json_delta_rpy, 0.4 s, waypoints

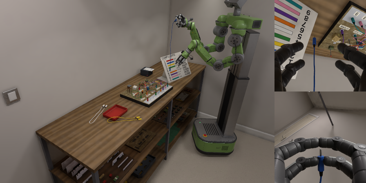R 580 51 688, 67 66 34, 14 -56 82, 0, tips 18 -7 129, 18 4 129, -18 12 130, -18 -11 130. L 529 13 253, 56 -12 -82, 20 98 0, 59, tips 18 38 146, 18 -38 147, -18 -37 147, -18 38 147. Base. Camera 847 1944 921, 5 -88 -47, -100 -5 0

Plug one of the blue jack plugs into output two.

{"right": {"position": {"x": -1.0, "y": 0.6, "z": 0.4}, "rotation": {"roll": 0.0, "pitch": -0.1, "yaw": 0.0}, "thumb": {"thumb_x": 0.0, "thumb_y": 5.6, "thumb_z": -3.5}, "index": {"index_x": 0.0, "index_y": -10.4, "index_z": -6.9}, "middle": {"middle_x": 0.0, "middle_y": -10.7, "middle_z": -5.7}, "ring": {"ring_x": 0.0, "ring_y": 11.4, "ring_z": -6.8}}, "left": {"position": {"x": -0.9, "y": -0.4, "z": 0.5}, "grip": 0.48, "thumb": {"thumb_x": 0.0, "thumb_y": 0.3, "thumb_z": 0.0}, "index": {"index_x": 0.0, "index_y": 0.1, "index_z": -0.1}, "middle": {"middle_x": 0.0, "middle_y": -0.4, "middle_z": 0.0}, "ring": {"ring_x": 0.0, "ring_y": 0.4, "ring_z": 0.0}}, "base": {"forward": 7.1, "left": 17.0, "turn_left": -0.8}}
